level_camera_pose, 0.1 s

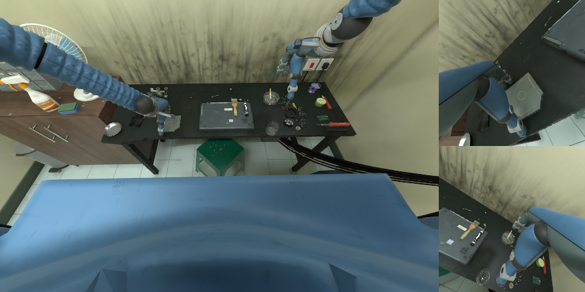R 315 437 617, 0 100 0, -2 0 100, 154, tips 26 -17 196, 37 167 199, 7 168 200, -22 168 194. L -350 709 603, -20 98 0, 2 1 -100, 145, tips 26 11 198, 42 -160 200, 11 -161 200, -18 -65 105. Camera 1487, 0 86 51, 100 0 0
R579609404500600500498500600154t500500500i500500500m500500500r500500500 L412677401480598500502501400145t500500500i500500500m500500500r500500500

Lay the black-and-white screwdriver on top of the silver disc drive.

L412677401480598500502501400146i500499500r500500501
